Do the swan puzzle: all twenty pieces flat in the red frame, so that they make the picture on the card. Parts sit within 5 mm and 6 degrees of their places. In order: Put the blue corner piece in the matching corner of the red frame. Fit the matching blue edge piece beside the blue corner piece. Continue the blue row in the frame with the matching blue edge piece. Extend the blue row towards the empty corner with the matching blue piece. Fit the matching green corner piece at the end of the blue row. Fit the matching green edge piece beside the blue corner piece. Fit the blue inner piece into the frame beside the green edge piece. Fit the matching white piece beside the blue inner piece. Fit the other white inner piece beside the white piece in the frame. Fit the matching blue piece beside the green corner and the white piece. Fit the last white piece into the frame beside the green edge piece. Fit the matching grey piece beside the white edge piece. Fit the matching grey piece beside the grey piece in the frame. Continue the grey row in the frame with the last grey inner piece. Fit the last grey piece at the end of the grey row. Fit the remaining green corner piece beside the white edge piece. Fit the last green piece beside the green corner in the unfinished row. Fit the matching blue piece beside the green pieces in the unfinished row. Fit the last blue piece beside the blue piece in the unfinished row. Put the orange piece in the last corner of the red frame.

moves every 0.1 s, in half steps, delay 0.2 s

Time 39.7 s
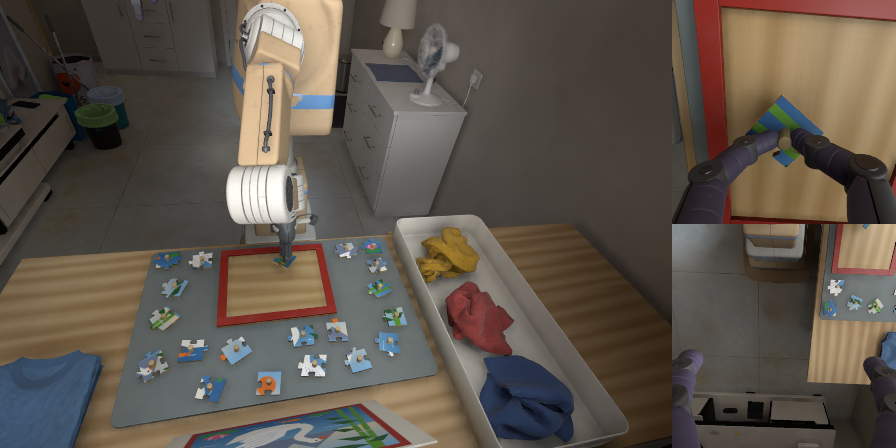C542 R405549467498600500519500402126t500426646i500574647e436489527 L485684414501600501537500407007t500512646i500489646e482587358

L536498529500460500500
L534498528499460501500
L534498528499462501500
L534498531499462501500e547534537
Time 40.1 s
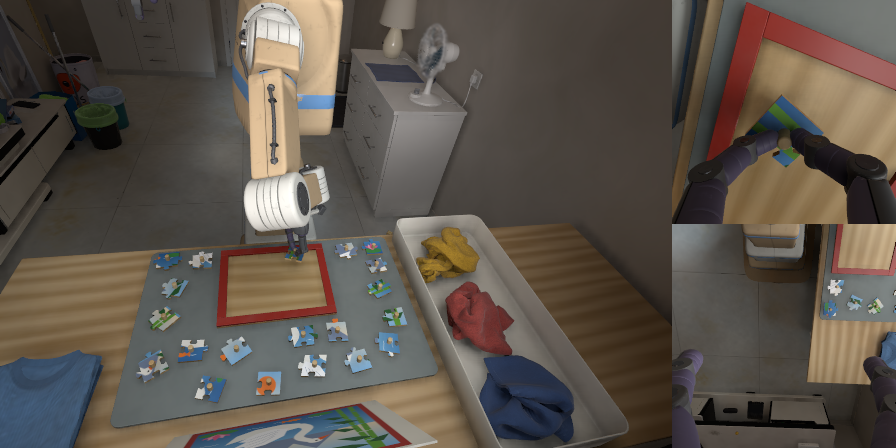C542 R405549467498600500519500402126t500426646i500574647e436489527 L492683420501600501562500421006t500512646i500489646e488595364

L530498527499464501500e553524534
L528500523499470501500
L518506516499480501500e532506518
L511510512499486501500
